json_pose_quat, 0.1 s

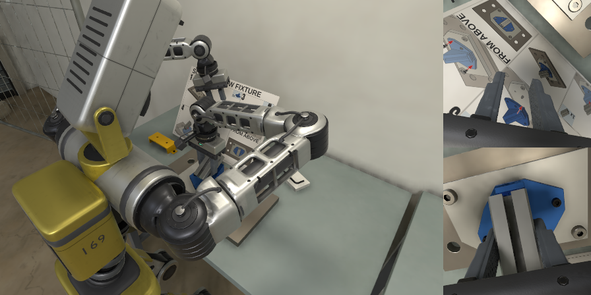R 324 6 121, 1 0 -100, -2 100 0, 40. L 503 117 223, 13 -22 -97, -47 84 -25, 30. Base. Camera -119 -455 713, 58 52 -63, 66 -75 -1
{"right": {"position": [0.324, 0.006, 0.121], "rotation": [0.003, -0.008, 1.000, 0.001], "gripper": 0.040}, "left": {"position": [0.503, 0.117, 0.223], "rotation": [0.037, -0.251, 0.959, -0.122], "gripper": 0.030}, "base": [0.000, 0.000, 0.000]}

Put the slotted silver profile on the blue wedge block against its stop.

{"right": {"position": [0.324, 0.005, 0.119], "gripper": 0.000}, "left": {"rotation": [0.038, -0.251, 0.959, -0.122]}}
